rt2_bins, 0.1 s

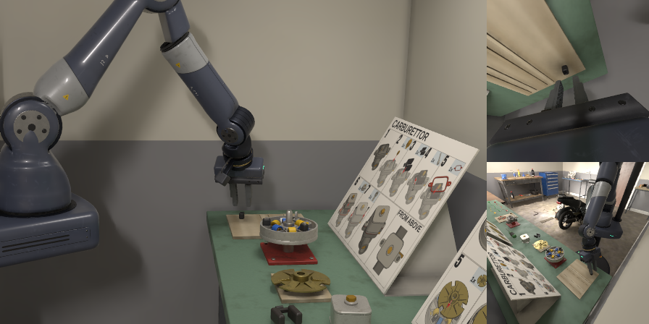R 545 -55 873, 34 32 -88, -70 72 -1, 22. Camera -357 -1246 1276, 59 78 -20, 80 -60 2

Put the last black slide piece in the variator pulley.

0 128 128 125 128 128 128 205
